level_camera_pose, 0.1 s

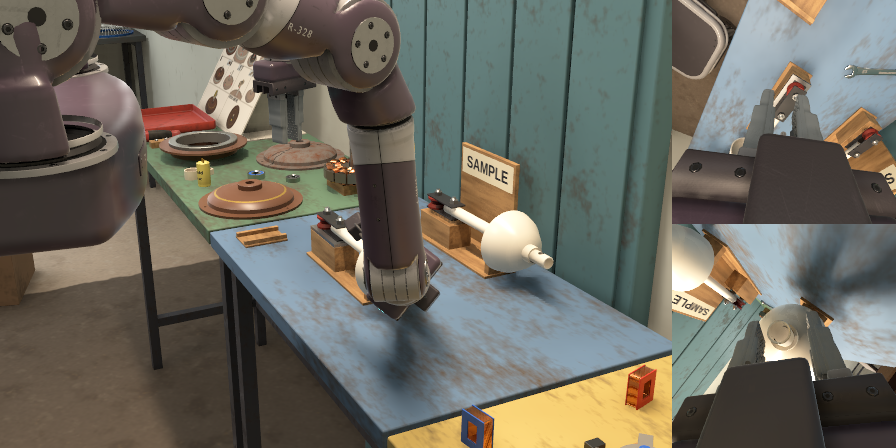R 92 483 1051, 15 47 87, -64 72 -28, 44. L -88 334 1331, 0 100 0, 70 1 72, 21. Camera 1368, -1 35 94, 100 2 0
R523621513515547587436572472044 L478584583500600500570501572021

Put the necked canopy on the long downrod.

R523620510515547587436572472044 L478584583500600500570500571021
